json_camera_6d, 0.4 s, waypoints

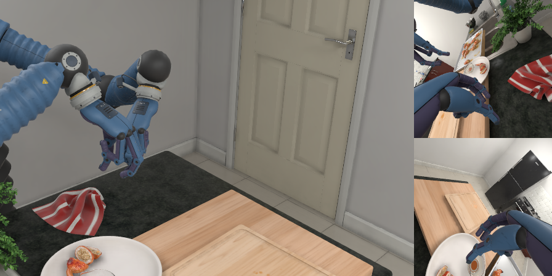R -196 62 1184, -6 89 45, 92 23 -32, 39, tips 15 13 145, 24 67 142, 7 67 142, -9 31 70. L -182 47 1440, -2 88 47, 29 -45 85, 37, tips 15 -15 145, 23 -67 142, 6 -67 142, -9 -31 70. Camera 1777, 3 -90 -44
{"right": {"position": [-0.196, 0.062, 1.184], "rotation": [0.385, -0.393, 0.835, 0.921, 0.226, -0.318], "gripper": 0.039, "thumb": [0.015, 0.013, 0.145], "index": [0.024, 0.067, 0.142], "middle": [0.007, 0.067, 0.142], "ring": [-0.009, 0.031, 0.070]}, "left": {"position": [-0.182, 0.047, 1.440], "rotation": [-0.958, -0.154, 0.243, 0.287, -0.446, 0.848], "gripper": 0.037, "thumb": [0.015, -0.015, 0.145], "index": [0.023, -0.067, 0.142], "middle": [0.006, -0.067, 0.142], "ring": [-0.009, -0.031, 0.070]}}

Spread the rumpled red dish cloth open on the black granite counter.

{"right": {"position": [-0.215, 0.093, 1.170], "rotation": [0.503, -0.361, 0.785, 0.862, 0.276, -0.425], "gripper": 0.038, "thumb": [0.015, 0.015, 0.145], "index": [0.024, 0.068, 0.142], "middle": [0.007, 0.068, 0.142], "ring": [-0.009, 0.031, 0.070]}, "left": {"position": [-0.290, 0.135, 1.408], "rotation": [-0.708, -0.336, 0.621, 0.706, -0.318, 0.633], "gripper": 0.039, "thumb": [0.014, -0.015, 0.145], "index": [0.024, -0.068, 0.142], "middle": [0.006, -0.069, 0.142], "ring": [-0.009, -0.031, 0.071]}}
